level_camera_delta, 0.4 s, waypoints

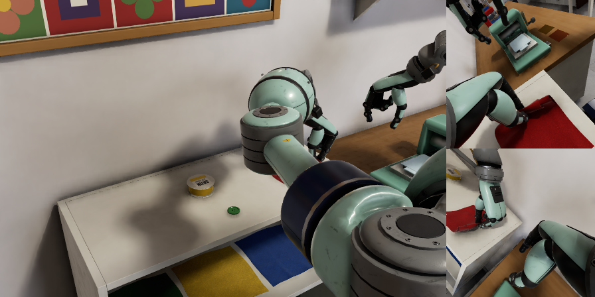R 387 437 955, 1 100 -1, -74 1 67, 28, tips 15 17 124, 15 76 126, 6 44 74, -10 41 66. L 232 532 920, -12 99 -9, -86 -15 -49, 0, tips 15 -38 125, 16 -52 126, 6 -45 63, -10 -43 55. Camera 566, 0 48 88, 100 0 0

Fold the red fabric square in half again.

R500500500t500500500i500500500m500499500r500500500 L514505509506499491500t501488496i502513495m500500500r500500500
